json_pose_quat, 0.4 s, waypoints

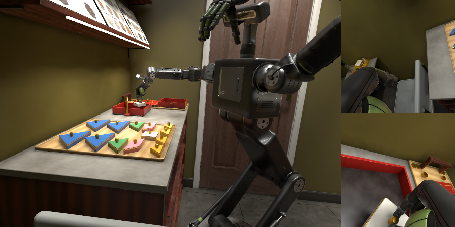R 329 -681 948, -1 0 -100, 40 -92 0, 1, tips 15 35 124, 16 58 125, 7 45 63, -10 43 56, -22 42 51. L 342 253 1276, 0 0 -100, -100 0 0, 96, tips 15 12 123, 21 -106 124, 4 -106 125, -13 -107 122, -28 -104 102. Base. Camera 705 789 1196, -38 -90 -22, -93 38 4
{"right": {"position": [0.329, -0.681, 0.948], "rotation": [0.002, -0.979, -0.203, 0.003], "gripper": 0.001, "thumb": [0.015, 0.035, 0.124], "index": [0.016, 0.058, 0.125], "middle": [0.007, 0.045, 0.063], "ring": [-0.010, 0.043, 0.056], "little": [-0.022, 0.042, 0.051]}, "left": {"position": [0.342, 0.253, 1.276], "rotation": [0.000, 0.708, -0.707, 0.000], "gripper": 0.096, "thumb": [0.015, 0.012, 0.123], "index": [0.021, -0.106, 0.124], "middle": [0.004, -0.106, 0.125], "ring": [-0.013, -0.107, 0.122], "little": [-0.028, -0.104, 0.102]}, "base": [0.000, 0.000, 0.000]}

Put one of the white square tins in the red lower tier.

{"right": {"position": [0.329, -0.681, 0.937], "rotation": [0.001, -0.979, -0.203, 0.002], "gripper": 0.000, "thumb": [0.016, 0.048, 0.120], "index": [0.018, 0.046, 0.120], "middle": [0.007, 0.044, 0.063], "ring": [-0.011, 0.043, 0.056], "little": [-0.021, 0.041, 0.052]}, "left": {"position": [0.341, 0.253, 1.276], "rotation": [0.001, 0.707, -0.707, 0.000]}}
